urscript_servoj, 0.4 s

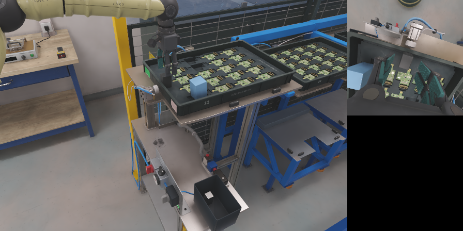R joints 134 -6 -51 74 38 -80 -1, 804 -523 534, 0 0 -100, 71 71 0, 62. Torso joints 680. Camera -2 -836 1007, 72 25 -64, 33 -94 0
servoj([2.3401, -0.1123, -0.8966, 1.2867, 0.6643, -1.3910, -0.0250])
rq_move(114)
set_torso([0.680])

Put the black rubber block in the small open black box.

servoj([2.3236, -0.1155, -0.8813, 1.3255, 0.6766, -1.3419, -0.0147])
